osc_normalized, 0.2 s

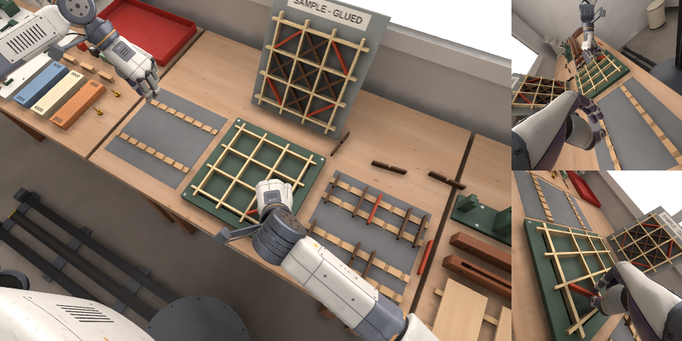R 474 -61 43, 11 1 -99, 78 62 10, 0, tips 15 39 124, 16 55 125, 6 44 66, -10 40 59, -21 39 54. L 550 349 138, 0 0 -100, -2 100 0, 17, tips 15 -31 124, 24 -62 125, 6 -62 125, -10 -40 66, -21 -39 59. Camera 262 -196 740, 36 27 -89, 52 -85 -5

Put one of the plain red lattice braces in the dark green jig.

[0.004, -0.006, -0.012, 0.024, 0.036, 0.000, 1.00, 0.000, 0.000, 0.000, 0.000, 0.000, 0.000, 0.000, 0.000, 0.000, 0.000, 0.000, 0.000, 0.000, 0.000, 0.000, 0.000, 0.000, 0.000, 0.000, 0.000, 0.000, 0.66, 0.000, 0.000, 0.000, 0.000, 0.000, 0.000, 0.000, 0.000, 0.000, 0.000, 0.000, 0.000, 0.000, 0.000, 0.000]
